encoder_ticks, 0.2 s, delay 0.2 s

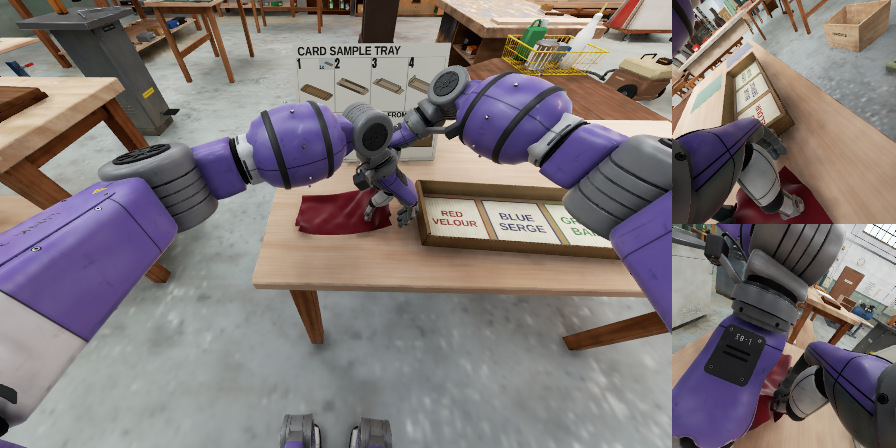R joints 107 28 -80 59 119 -74 -57, 579 -69 918, -17 8 -98, 9 99 7, 0, tips 15 36 124, 21 48 125, 6 48 125, -12 47 122. L joints 102 11 -81 80 82 -68 -25, 505 -96 876, 4 18 -98, -1 98 18, 64, tips 15 -7 125, 21 -87 126, 4 -86 125, -12 -87 121. Torso joints 401. Base. Camera 172 3 1274, 62 3 -79, 4 -100 0
3267,2363,1141,2723,3396,1210,1394,0,15,36,124,21,48,125,6,48,125,-12,47,122,3213,2175,1132,2954,2985,1276,1759,64,15,-7,125,21,-87,126,4,-86,125,-12,-87,121,401,0,0,2048

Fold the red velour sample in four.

3269,2317,1146,2624,3422,1144,1373,0,19,68,109,19,28,115,5,38,120,-12,47,122,3219,2154,1121,2912,2975,1266,1739,64,15,-7,124,21,-87,126,4,-86,125,-12,-87,121,401,0,0,2048
